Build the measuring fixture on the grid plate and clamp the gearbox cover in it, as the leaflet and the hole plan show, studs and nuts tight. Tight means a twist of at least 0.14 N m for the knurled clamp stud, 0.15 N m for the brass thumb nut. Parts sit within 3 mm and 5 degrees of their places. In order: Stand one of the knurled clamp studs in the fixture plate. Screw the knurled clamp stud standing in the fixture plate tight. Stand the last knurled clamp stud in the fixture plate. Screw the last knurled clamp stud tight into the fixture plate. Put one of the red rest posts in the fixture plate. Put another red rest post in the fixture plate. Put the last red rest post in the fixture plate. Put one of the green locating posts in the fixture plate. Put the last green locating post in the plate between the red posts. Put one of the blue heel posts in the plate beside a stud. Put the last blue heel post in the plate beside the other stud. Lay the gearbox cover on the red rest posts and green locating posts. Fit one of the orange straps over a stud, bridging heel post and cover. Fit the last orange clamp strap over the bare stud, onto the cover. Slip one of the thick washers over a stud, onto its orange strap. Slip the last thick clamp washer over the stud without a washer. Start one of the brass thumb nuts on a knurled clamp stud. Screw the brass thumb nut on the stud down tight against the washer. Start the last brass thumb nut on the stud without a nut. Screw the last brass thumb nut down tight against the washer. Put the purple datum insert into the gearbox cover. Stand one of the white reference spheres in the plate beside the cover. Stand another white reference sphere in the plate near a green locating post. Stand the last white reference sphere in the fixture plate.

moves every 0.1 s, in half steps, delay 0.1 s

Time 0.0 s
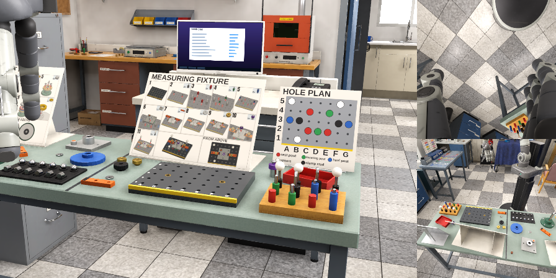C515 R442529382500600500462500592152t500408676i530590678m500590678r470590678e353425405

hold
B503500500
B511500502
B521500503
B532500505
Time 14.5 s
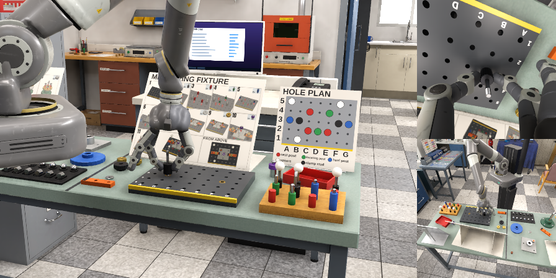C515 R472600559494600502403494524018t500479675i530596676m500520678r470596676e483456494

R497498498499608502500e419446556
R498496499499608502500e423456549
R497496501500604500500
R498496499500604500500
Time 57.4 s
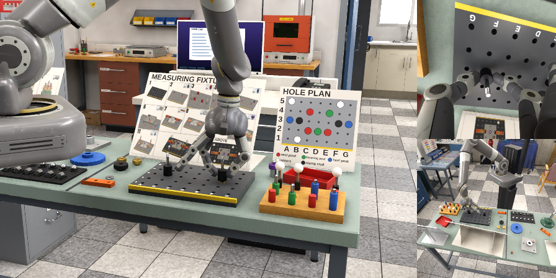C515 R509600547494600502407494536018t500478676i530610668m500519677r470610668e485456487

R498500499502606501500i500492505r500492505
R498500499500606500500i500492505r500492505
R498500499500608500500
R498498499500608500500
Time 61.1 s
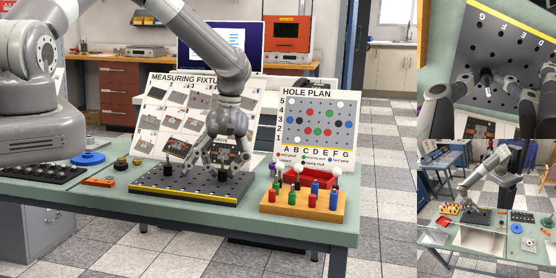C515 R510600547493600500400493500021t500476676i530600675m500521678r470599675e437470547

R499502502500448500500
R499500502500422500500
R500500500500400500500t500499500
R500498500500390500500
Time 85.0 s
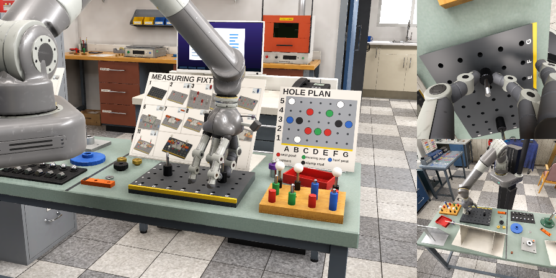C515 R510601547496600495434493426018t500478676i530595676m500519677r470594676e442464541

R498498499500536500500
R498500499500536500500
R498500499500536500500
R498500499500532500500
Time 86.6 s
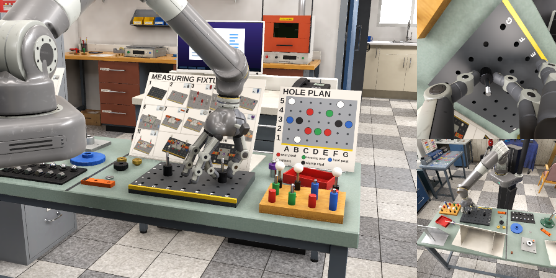C515 R510601547494600497409493458023t500475676i530595676m500522678r470594676e440467544

Rm500502500
hold
Rt500499500i500504498m500501500r500504498
Ri500505497r500506498
R500494500i500515492m500501500r500517491
R498484499i500517490m500501500r500520489
R499470497i500516490m500501500r500519488
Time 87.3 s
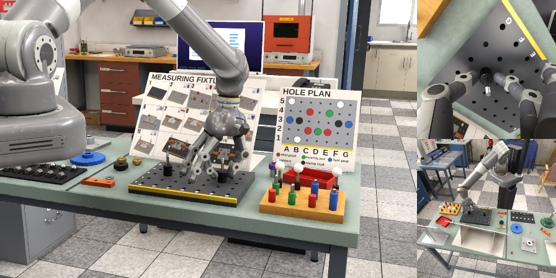C515 R510600547494600497409493458026t500474676i530604671m500523678r470605671e439466544

R503452495i500513491r500514490
R517444485i500510493
R543450469501498498500i500508494r500504496
R567466451501496498500r500502498
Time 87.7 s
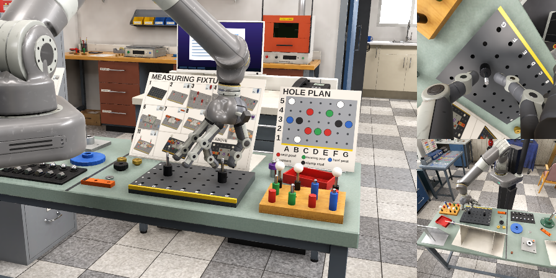C515 R512590545494600497409493458026t500474676i530622660m500524678r470622659e439460540

R578484439501494498500i500502498r500502498
R583494435502494497500r500505496
R583498438502494497500
R584500436502494497500i500503497r500503497
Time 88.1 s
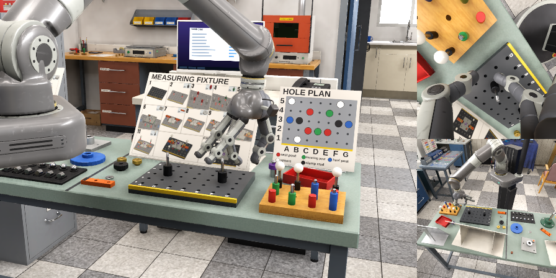C515 R530586531496600498411496454026t500474676i530622659m500524678r470623659e453461534

R585502435501494496500
R584502434501494496500
R582500432502494497500
R577510436502496497500
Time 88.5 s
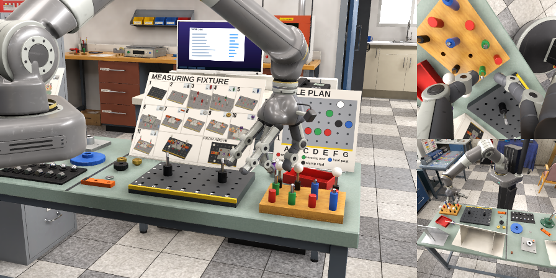C515 R548587517498600499414497450026t500474676i530622659m500524678r470625657e468466527

R573528443503496495500
R554544459
R528552480
R508548496
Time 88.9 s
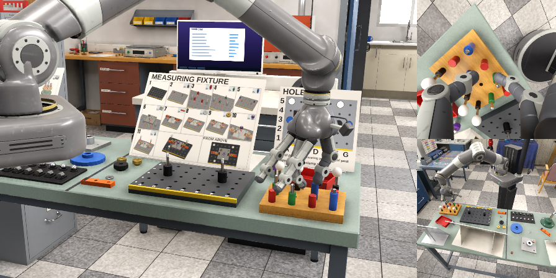C515 R562594506499600501415499448026t500474676i530622659m500524678r470625657e480475521

R499536502
R497522501
hold
hold
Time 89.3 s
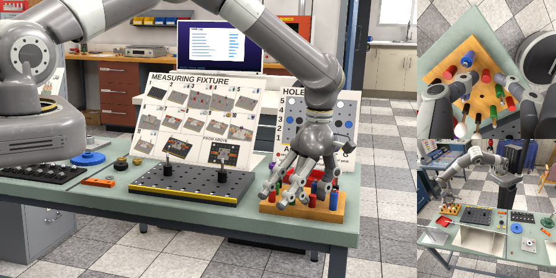C515 R562601506500600501415500448026t500474676i530622659m500524678r470625657e481478522

hold
R499500502t500505500i500502498m500495500
hold
Rt500505500m500495500
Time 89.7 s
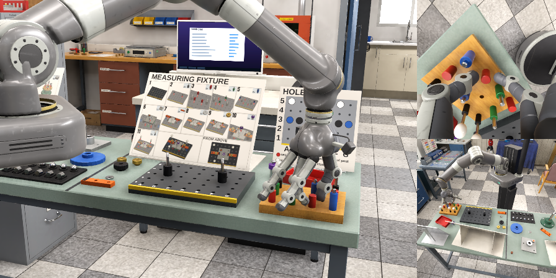C515 R562601506500600501415500448023t500476676i530622659m500522678r470625657e481477522

R500500500t500505500m500495500
Rt500505500m500495500
Rt500501500m500499500
Rt500505498i500502498m500491497r500497502
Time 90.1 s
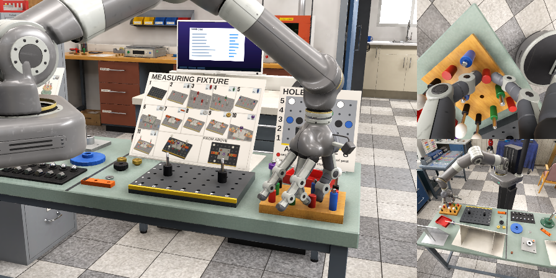C515 R562600506500600501415500448015t500480676i530621660m500518679r470625657e481477522

Rt500511495i500498501m500483492r500493506
Rt500515493i500494505m500476489r500493506
Ri500493506m500478490r500492506
Rt500515494i500494504m500477490r500492506
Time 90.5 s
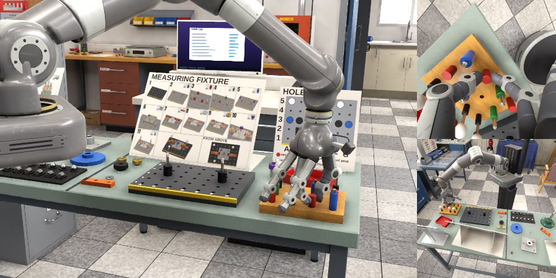C515 R562601506500600501415500448012t500482675i530615666m500517678r470617663e481477522

Ri500495504r500492506
R500498500i500495503r500492505
R499490502i500494504r500492505
R499480502r500492505
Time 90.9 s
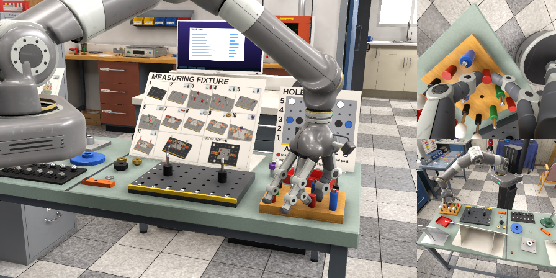C515 R562600506500600501415500448012t500482675i530608670m500517678r470607670e480477522

R499464502i500495503r500492505
R498446503i500498501r500492504
R486424510500498500500
R472410520499492502500i500498501r500496502
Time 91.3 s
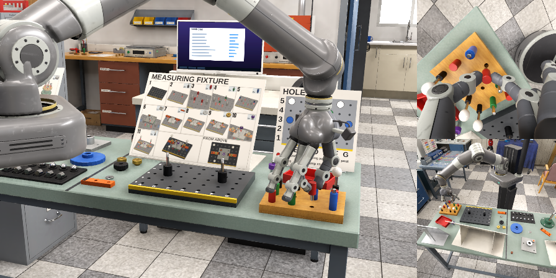C515 R561588508500600501415501447012t500482675i530604673m500517678r470598675e476470522

R444424539499482502500r500497501
R421450560499472502500
R407474570498466503500
R402490573498464503500t500514495i500498501
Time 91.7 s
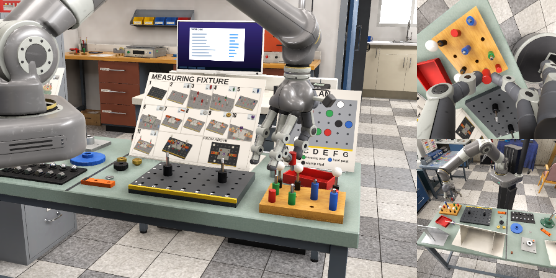C515 R545576519500600500427500432012t500482675i530602674m500517678r470595676e461456524

R401500575499462502500
R398500578499462502500
R398498578498464503500
R398498578496464502500
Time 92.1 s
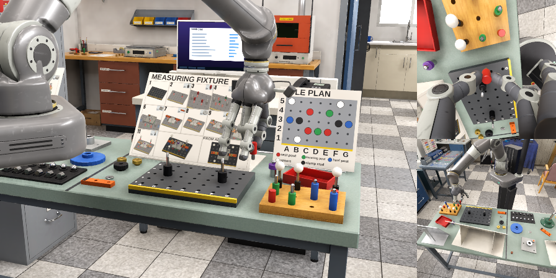C515 R523576536499600499449499414012t500482675i530601674m500517678r470595676e444448527

R399500577499462502500
R399502574499462502500
R400502572499464502500
R405506573499464502500
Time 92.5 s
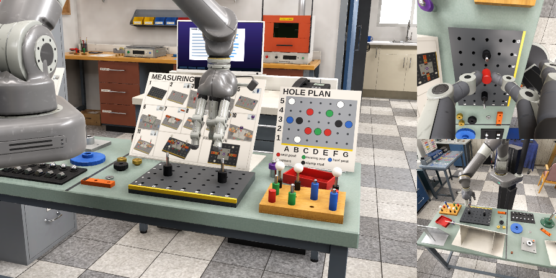C515 R501576553500600498475498403012t500482675i530600674m500517678r470595676e430444527

R412532569499468502500
R426560559499476502500
R453572538499486502500
R478568519
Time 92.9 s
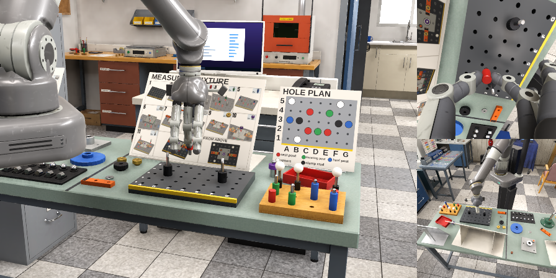C515 R485587565500600496494496400012t500482675i530600674m500517678r470595676e424448533

R492552504
R499532497
R499514497
hold
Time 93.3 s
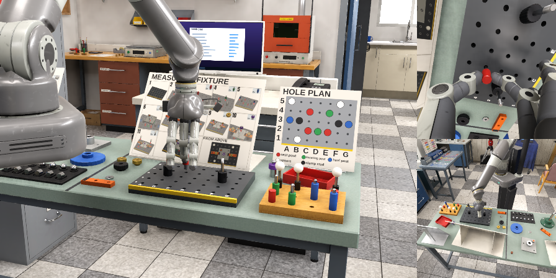C515 R484595566499600496494496400012t500482675i530600674m500517678r470595676e426452537

hold
hold
R502500501
R502502501
R503506499
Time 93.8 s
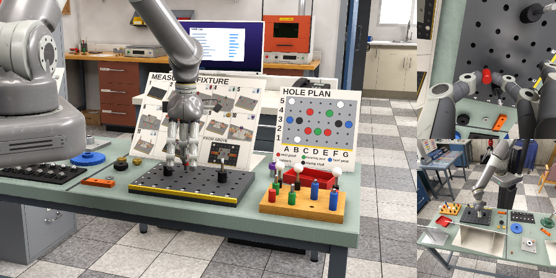C515 R484595566499600496494496400012t500482675i530600674m500517678r470595676e427452537

R503508499
R503510499
R501512498
R501512498
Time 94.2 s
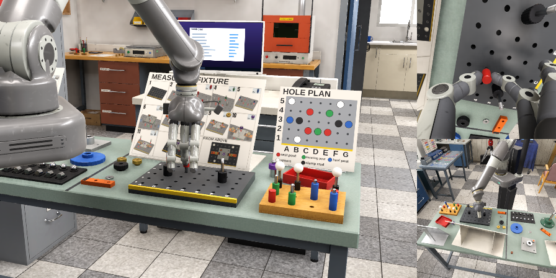C515 R485597566499600496494496400012t500482675i530600674m500517678r470595676e428454538

R500512500
R500510500
R500510500501500498500
R500510500
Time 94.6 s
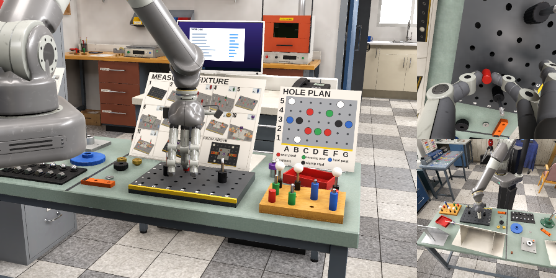C515 R485600566499600496494496400012t500482675i530600674m500517678r470595676e428455539

R501510498
R501510498
R500500500
hold
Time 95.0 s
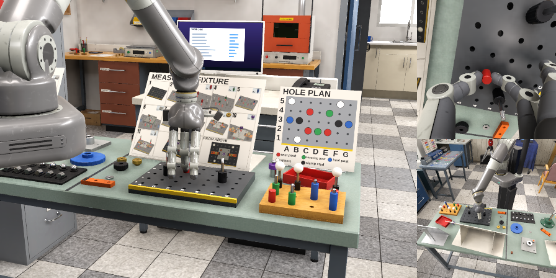C515 R485601566500600497494497400012t500482675i530600674m500517678r470595676e428456539

hold
hold
hold
hold
Rt500510496i500499500m500483493
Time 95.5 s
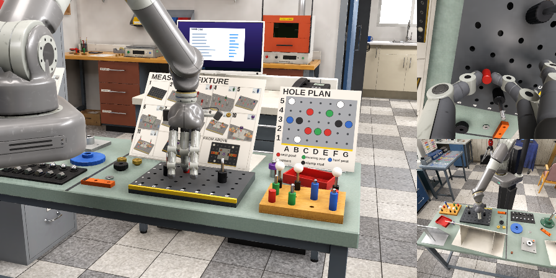C515 R485601566500600497494497400014t500481676i530600674m500518678r470595676e428456539

Rt500503499m500495498
Rt500499500i500501500m500501500
Rt500498500i500501500m500502500
R501500498t500496500m500503500
Rt500495500i500501499m500504500r500502499
Rt500495500i500512492r500515492
R500500500t500497500i500518488r500520489
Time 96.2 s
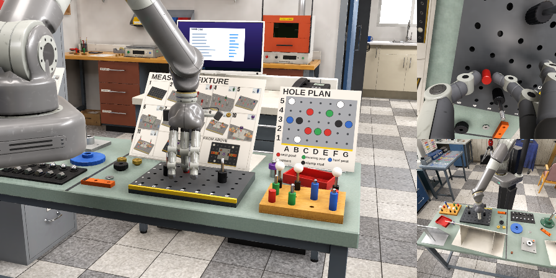C515 R485601566500600497494497400022t500476676i530603673m500522678r470598674e429456539

R500498500i500518487r500520488
R500490500i500513490r500516489
R500476500i500508494r500510492
R501456498i500505496r500506494
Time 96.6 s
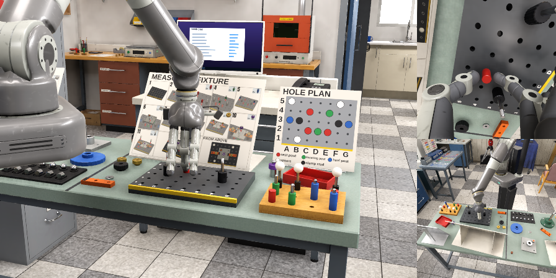C515 R485598566500600497494497400024t500475676i530623659m500523678r470622660e428454538

R507442493500498500500
R530436470500494500500
R556442446500488500500r500503497
R578466425502482501500r500506495
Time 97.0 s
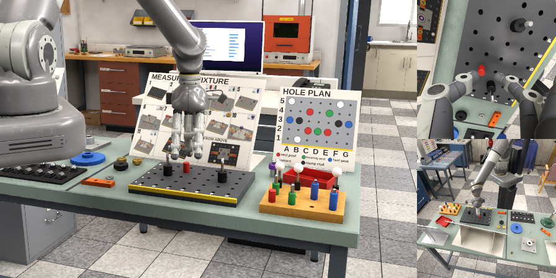C515 R491585560501600497499497400025t500475676i530624658m500523678r470619662e428446530

R588490413501480503500
R592498410501478503500r500504497
R594500411502478501500r500503497
R593500413501478498500
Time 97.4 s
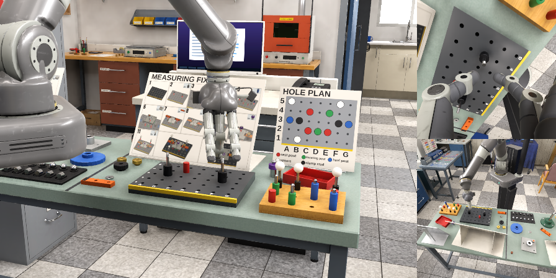C515 R511584541499600499516499401025t500475676i530624657m500523678r470623659e444445522

R592500415501478498500
R591500412502478501500
R588506413502480501500
R577532426501484498500
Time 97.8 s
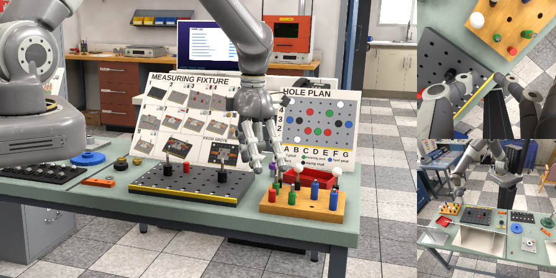C515 R531584521499600500532500405025t500475676i530624657m500523678r470625657e460448514

R558556447501490498500
R531564475501496498500
R510556492
R500540500
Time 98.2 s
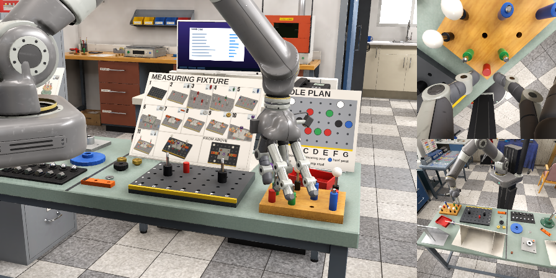C515 R540597514499600500537500407025t500475676i530624657m500523678r470625657e472456512

R499524502
R499512502
hold
hold
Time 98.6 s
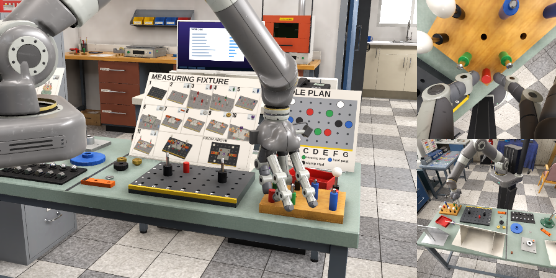C515 R540600514500600500537500407025t500475676i530624657m500523678r470625657e473458513

hold
R500500500t500505500m500495500
R503500499
Rm500495500
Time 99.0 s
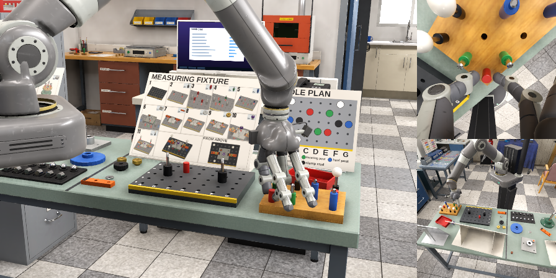C515 R540600514500600500537500407019t500478676i530624657m500520678r470625657e473458513

R503500499t500505500m500495500
Rt500500501m500495500
Rt500503499m500494498r500499501
Rt500509496i500496503m500486493r500493506
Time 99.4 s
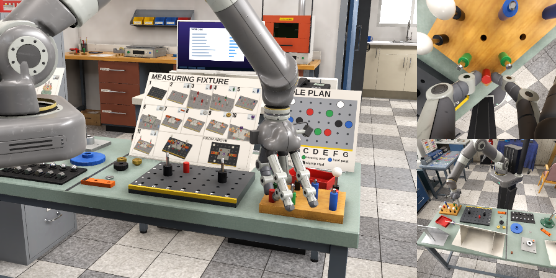C515 R540600514500600500537500407015t500479676i530624657m500517679r470625657e473458513

Rt500515493i500492506m500478489
Ri500490508r500492506
Rt500515494i500493505m500478490r500492506
Ri500497502r500492506
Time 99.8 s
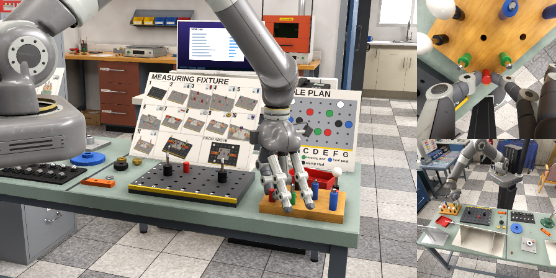C515 R540600514500600500537500407012t500481675i530610669m500516677r470616664e473458513

Ri500499501r500492505
Ri500501499r500492505
Rr500492505
Ri500501499r500492505
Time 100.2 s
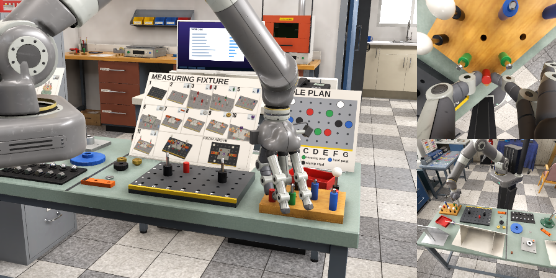C515 R540600514500600500537500407012t500481675i530605672m500516677r470606670e473458513

Rr500492505
hold
hold
R500492500
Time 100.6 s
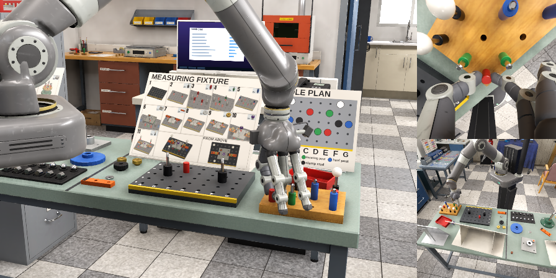C515 R540600514500600500537500407012t500481675i530603673m500516677r470599675e473458513

R501480498
R498466499
R492460504500498500500
R467466524499490502500
